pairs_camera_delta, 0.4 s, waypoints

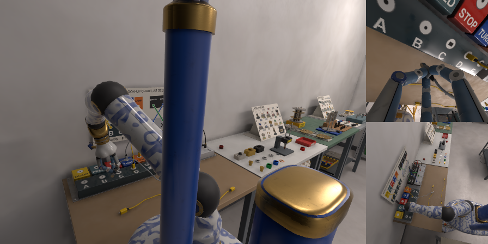R -324 220 896, 14 91 40, 80 -34 50, 8, tips 0 -8 145, 13 6 146, -13 5 146. Base. Camera 611, 6 -95 -30

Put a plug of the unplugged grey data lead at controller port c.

position x=-12 y=-19 z=+74 rotation rx=+12.4 ry=+5.7 rz=-13.4 grip=-8 thumb thumb_x=+0 thumb_y=+8 thumb_z=-4 index index_x=-15 index_y=-6 index_z=-8 middle middle_x=+16 middle_y=-5 middle_z=-8 | base forward=+0 left=+0 turn_left=+0.0
